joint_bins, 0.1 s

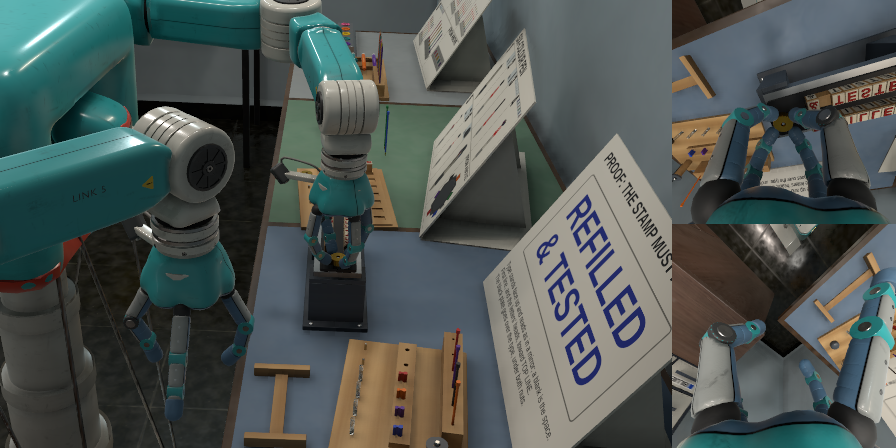R joints 66 93 -55 128 103 -89 47, 343 -360 180, 0 0 -100, 100 8 0, 57, tips 0 -35 123, 96 0 109, 0 35 123, -95 0 110. L joints 93 16 -78 72 -87 86 -163, 463 -33 108, 0 0 -100, -54 84 0, 21, tips 0 17 122, 17 0 123, 0 -18 123, -17 0 123. Torso joints 455. Base. Camera 516 -965 678, -5 87 -49, 100 9 5

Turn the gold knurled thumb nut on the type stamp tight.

128 128 128 128 128 128 128 115 128 128 128 128 128 128 128 128 128 128 128 128 129 128 127 128 128 128 170 48 128 129 128 128 128 128 128 128 128 128 128 128 128 128 128 128
